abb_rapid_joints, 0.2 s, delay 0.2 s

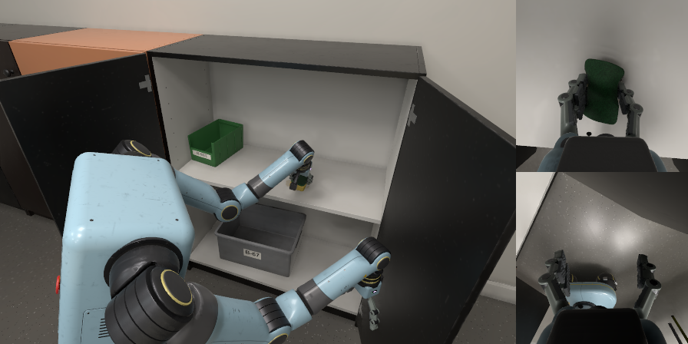R joints 54 -10 75 -9 -110 3, 628 -162 502, 0 0 -100, 0 -100 0, 104. L joints 62 1 77 -26 -99 30, 720 350 628, 31 45 -84, 66 -73 -14, 48. Torso joints 114. Camera 139 -577 1336, 33 78 -53, 92 -39 -1
T_ROB_R: MoveAbsJ [53.6,-10.0,74.8,-8.7,-110.1,2.8], vmax, fine, tool0;
T_ROB_R: g_MoveTo 104.0;
T_ROB_L: MoveAbsJ [62.2,0.9,77.3,-26.2,-99.2,30.0], vmax, fine, tool0;
T_ROB_L: g_MoveTo 48.2;
Set_torso [114.4];

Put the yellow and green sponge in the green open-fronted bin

T_ROB_R: MoveAbsJ [53.6,-10.1,74.7,-8.7,-110.1,2.8], vmax, fine, tool0;
T_ROB_L: MoveAbsJ [61.9,-0.9,77.8,-27.5,-99.2,30.3], vmax, fine, tool0;
T_ROB_L: g_MoveTo 46.6;
